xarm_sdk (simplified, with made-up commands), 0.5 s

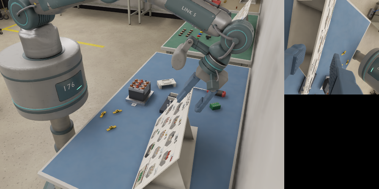R 666 29 301, -47 -14 -87, -84 -24 49, 50. Base. Camera 884 -535 732, -45 69 -57, 84 54 -2
arm.set_servo_cartesian([666.3, 29.4, 301.4, 150.6, -0.3, -73.8])
arm.set_gripper_position(474)
base.move(0.0, 0.0, 0.0)

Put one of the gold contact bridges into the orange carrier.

arm.set_servo_cartesian([574.6, -36.2, 302.4, 150.3, -0.3, -73.8])
base.move(-0.1, 0.1, 0.0)
